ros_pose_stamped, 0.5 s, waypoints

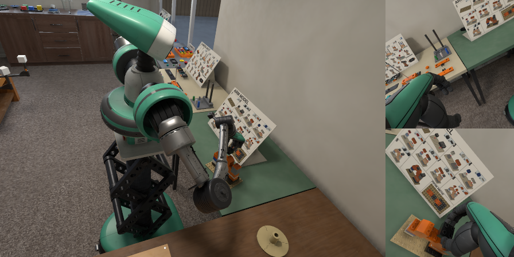R 383 -170 167, -3 -6 -100, 98 20 -4, 25, tips 15 26 124, 23 66 126, 7 66 125, -10 43 56, -22 41 51. L 114 503 143, 3 -17 -98, -100 2 -3, 50, tips 15 -14 124, 24 -79 125, 7 -79 125, -10 -40 66, -21 -39 59. Base. Camera -194 -785 884, 40 69 -60, 90 -42 11
right_pose: {position: {x: 0.3829, y: -0.1698, z: 0.1673}, orientation: {x: 0.631, y: 0.775, z: -0.033, w: 0.006}}
right_gripper: {position: 0.0255}
right_thumb: {thumb_x: 0.0152, thumb_y: 0.0258, thumb_z: 0.1241}
right_index: {index_x: 0.0233, index_y: 0.0663, index_z: 0.1255}
right_middle: {middle_x: 0.0071, middle_y: 0.0664, middle_z: 0.1254}
right_ring: {ring_x: -0.0104, ring_y: 0.0432, ring_z: 0.0557}
right_little: {little_x: -0.0220, little_y: 0.0414, little_z: 0.0506}
left_pose: {position: {x: 0.1139, y: 0.5027, z: 0.1425}, orientation: {x: 0.698, y: -0.711, z: 0.071, w: 0.050}}
left_gripper: {position: 0.0499}
left_thumb: {thumb_x: 0.0154, thumb_y: -0.0143, thumb_z: 0.1241}
left_index: {index_x: 0.0236, index_y: -0.0790, index_z: 0.1247}
left_middle: {middle_x: 0.0066, middle_y: -0.0795, middle_z: 0.1249}
left_ring: {ring_x: -0.0100, ring_y: -0.0401, ring_z: 0.0661}
left_little: {little_x: -0.0210, little_y: -0.0389, little_z: 0.0593}
base: {forward: 0.0000, left: 0.0000, turn_left: 0.000}

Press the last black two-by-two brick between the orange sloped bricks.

right_pose: {position: {x: 0.3741, y: -0.1616, z: 0.1580}, orientation: {x: 0.624, y: 0.781, z: -0.036, w: 0.006}}
right_gripper: {position: 0.0110}
right_thumb: {thumb_x: 0.0180, thumb_y: 0.0558, thumb_z: 0.1133}
right_index: {index_x: 0.0213, index_y: 0.0498, index_z: 0.1204}
right_middle: {middle_x: 0.0060, middle_y: 0.0508, middle_z: 0.1192}
right_ring: {ring_x: -0.0102, ring_y: 0.0426, ring_z: 0.0559}
right_little: {little_x: -0.0216, little_y: 0.0414, little_z: 0.0505}
left_pose: {position: {x: 0.1139, y: 0.5026, z: 0.1426}, orientation: {x: 0.698, y: -0.711, z: 0.072, w: 0.050}}
left_gripper: {position: 0.0502}
left_thumb: {thumb_x: 0.0155, thumb_y: -0.0144, thumb_z: 0.1242}
left_ring: {ring_x: -0.0101, ring_y: -0.0400, ring_z: 0.0655}
left_little: {little_x: -0.0207, little_y: -0.0389, little_z: 0.0593}
